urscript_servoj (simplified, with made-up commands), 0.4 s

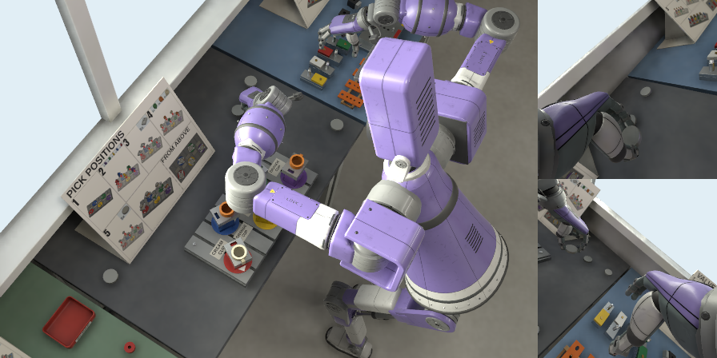R joints 99 98 -70 119 84 -53 15, 440 -389 184, 0 1 -100, 98 18 0, 84, tips 15 -3 124, 24 96 125, 7 96 125, -10 40 66. L joints 115 8 -100 86 52 -60 67, 558 -121 88, 1 0 -100, -91 41 -1, 32, tips 14 -21 125, 24 -68 126, 6 -68 125, -10 -41 59. Torso joints 395. Base. Camera 32 742 1623, 22 -40 -89, -85 -52 2
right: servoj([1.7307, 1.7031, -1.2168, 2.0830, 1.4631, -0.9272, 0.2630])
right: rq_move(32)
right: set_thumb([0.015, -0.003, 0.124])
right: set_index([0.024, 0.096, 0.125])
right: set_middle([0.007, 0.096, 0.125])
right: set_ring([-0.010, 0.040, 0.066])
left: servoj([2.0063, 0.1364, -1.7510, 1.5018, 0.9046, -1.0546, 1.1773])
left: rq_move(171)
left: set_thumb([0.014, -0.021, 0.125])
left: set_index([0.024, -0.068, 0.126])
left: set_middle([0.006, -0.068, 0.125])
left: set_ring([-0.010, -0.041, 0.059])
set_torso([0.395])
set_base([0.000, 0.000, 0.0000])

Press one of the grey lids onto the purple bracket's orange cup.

right: set_thumb([0.015, -0.004, 0.124])
left: servoj([2.0890, 0.2074, -1.7154, 1.8630, 0.8827, -1.3974, 1.5688])
left: rq_move(211)
left: set_thumb([0.020, -0.055, 0.112])
left: set_index([0.021, -0.048, 0.120])
left: set_middle([0.005, -0.054, 0.120])
left: set_ring([-0.010, -0.042, 0.057])
